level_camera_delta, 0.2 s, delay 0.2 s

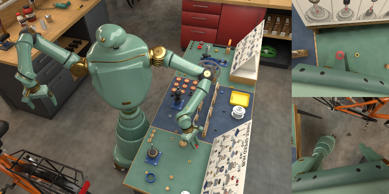R -612 872 790, 0 100 0, -99 0 -13, 110. L 211 1220 711, 37 86 -34, -67 0 -74, 27. Base. Camera 2143, -6 73 68, 100 8 0

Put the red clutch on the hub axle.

R499501500 L415450489501526500491 B500500500
